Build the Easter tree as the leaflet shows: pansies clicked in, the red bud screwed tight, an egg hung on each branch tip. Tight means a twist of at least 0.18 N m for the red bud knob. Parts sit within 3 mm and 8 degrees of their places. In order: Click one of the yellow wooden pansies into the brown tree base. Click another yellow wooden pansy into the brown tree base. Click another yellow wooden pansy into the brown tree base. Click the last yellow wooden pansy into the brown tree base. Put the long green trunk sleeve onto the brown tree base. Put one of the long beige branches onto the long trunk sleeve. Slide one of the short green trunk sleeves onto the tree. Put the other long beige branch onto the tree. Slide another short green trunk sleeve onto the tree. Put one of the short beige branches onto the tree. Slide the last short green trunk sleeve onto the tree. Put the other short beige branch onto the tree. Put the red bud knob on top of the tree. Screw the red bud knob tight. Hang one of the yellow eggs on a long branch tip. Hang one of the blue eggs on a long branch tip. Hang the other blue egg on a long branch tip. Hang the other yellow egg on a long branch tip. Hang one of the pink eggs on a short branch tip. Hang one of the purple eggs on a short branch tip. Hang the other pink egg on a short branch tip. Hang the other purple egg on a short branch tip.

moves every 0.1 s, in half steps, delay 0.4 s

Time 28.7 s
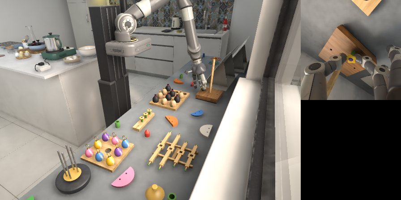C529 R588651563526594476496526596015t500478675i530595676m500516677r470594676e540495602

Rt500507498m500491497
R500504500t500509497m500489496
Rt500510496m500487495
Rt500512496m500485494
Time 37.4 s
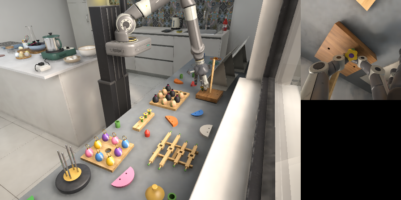C529 R591651562523596485495517598000t500486675i530622660m500506676r470622659e541493587

Rt500486500m500519500r500507494
Rr500503497
hold
hold
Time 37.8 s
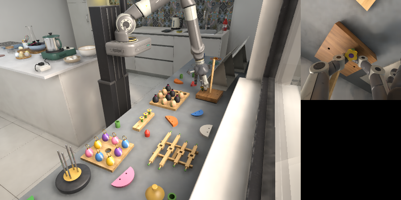C529 R591651562523596485495517598014t500480676i530624657m500517678r470623658e541493587

hold
hold
hold
R500496500
R497490500
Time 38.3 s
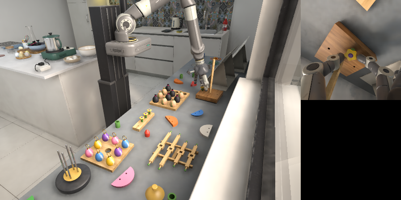C529 R591651562523596485495517598032t500472676i530624657m500527678r470625657e541493587

R497486500
R497482500
R497480500
R494478499
R494480499
R497486500
